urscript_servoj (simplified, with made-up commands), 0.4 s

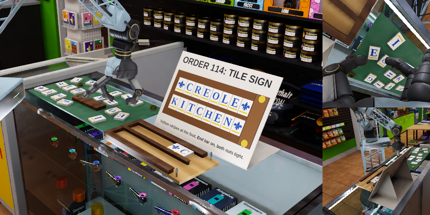R joints 26 41 63 119 -42 53 -110, 542 217 80, -10 0 -99, -98 14 10, 45, tips 0 -35 158, 30 124 157, 0 33 160, -30 122 159. Torso joints 580. Camera 817 -1238 678, -7 92 -39, 100 8 1
servoj([0.4453, 0.7229, 1.0951, 2.0773, -0.7395, 0.9330, -1.9187])
rq_move(180)
set_thumb([0.000, -0.035, 0.158])
set_index([0.030, 0.124, 0.157])
set_middle([0.000, 0.033, 0.160])
set_ring([-0.030, 0.122, 0.159])
set_torso([0.580])

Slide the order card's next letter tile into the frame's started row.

servoj([0.2689, 0.7007, 1.1431, 2.1589, -0.7650, 0.8962, -1.8660])
set_index([0.030, 0.125, 0.157])
set_ring([-0.030, 0.126, 0.155])
